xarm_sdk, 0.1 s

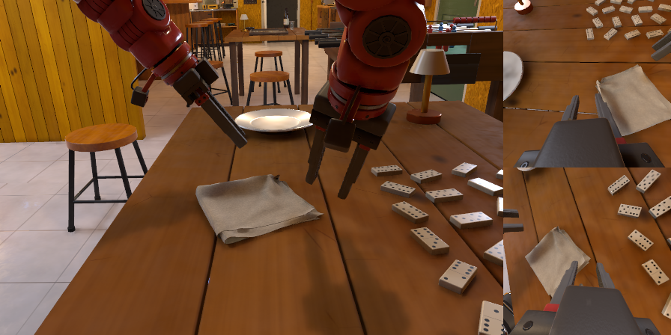R 576 -431 65, 22 39 -89, 34 -89 -30, 35. L 596 -226 80, 49 -34 -80, -60 -80 -3, 31. Camera 176 -720 289, 62 68 -38, 73 -68 -3
right.set_servo_cartesian([575.5, -431.3, 65.1, -161.2, -19.1, 14.5])
right.set_gripper_position(377)
left.set_servo_cartesian([596.4, -226.3, 79.6, -178.0, -36.3, -38.2])
left.set_gripper_position(325)

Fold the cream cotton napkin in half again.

right.set_servo_cartesian([573.4, -429.7, 79.2, -162.5, -18.6, 15.0])
right.set_gripper_position(640)
left.set_servo_cartesian([582.6, -210.1, 92.3, -177.6, -33.2, -41.9])
left.set_gripper_position(642)
